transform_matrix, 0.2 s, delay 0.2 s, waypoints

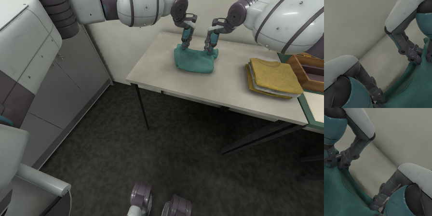R 962 -60 50, 1 0 -100, 93 36 1, 4, tips 23 41 154, 32 65 155, 5 65 155. L 964 88 52, 1 0 -100, -94 34 -1, 0, tips 23 -46 154, 31 -65 156, 7 -62 154. Base. Head 17 57. Camera 246 21 412, 52 16 -84, 29 -96 0
right matrix: -0.363 0.932 0.014 0.962 0.932 0.363 0.001 -0.060 -0.005 0.014 -1.000 0.050; gripper: 0.004; thumb: 0.023 0.041 0.154; index: 0.032 0.065 0.155; middle: 0.005 0.065 0.155
left matrix: -0.336 -0.942 0.007 0.964 -0.942 0.336 -0.002 0.088 0.000 -0.007 -1.000 0.052; gripper: 0.000; thumb: 0.023 -0.046 0.154; index: 0.031 -0.065 0.156; middle: 0.007 -0.062 0.154
base: 0.000 0.000 0.000
head: 0.297 0.992

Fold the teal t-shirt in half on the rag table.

right matrix: -0.363 0.932 0.015 0.963 0.932 0.363 0.001 -0.059 -0.005 0.015 -1.000 0.039; gripper: 0.000; thumb: 0.025 0.074 0.140; index: 0.028 0.044 0.145; middle: 0.006 0.053 0.149
left matrix: -0.335 -0.942 0.007 0.966 -0.942 0.335 -0.002 0.088 -0.001 -0.008 -1.000 0.040; thumb: 0.026 -0.079 0.140; index: 0.028 -0.041 0.145; middle: 0.007 -0.054 0.149
